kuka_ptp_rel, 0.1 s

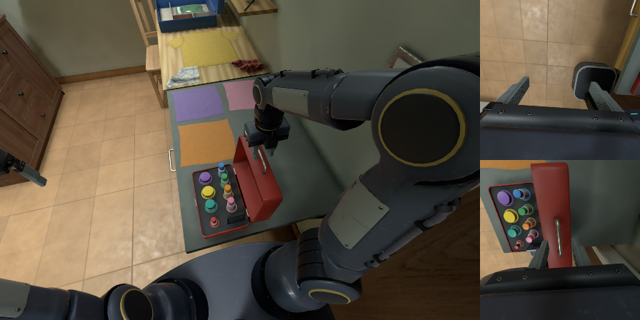R joints -60 19 -56 112 -5 59 7, 385 -182 1032, 1 0 -100, 1 -100 0, 40. L joints 20 15 -6 82 -17 75 -23, 419 460 1073, 0 0 -100, 0 -100 0, 110. Torso joints 530. Base. Head -15 55. Camera 42 -18 1533, 55 -15 -82, -26 -97 0

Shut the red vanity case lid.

R: PTP_REL {A1 0.87, A2 0.87, A3 0.54, A4 0.58, A5 0.64, A6 -1.36, A7 -0.46}
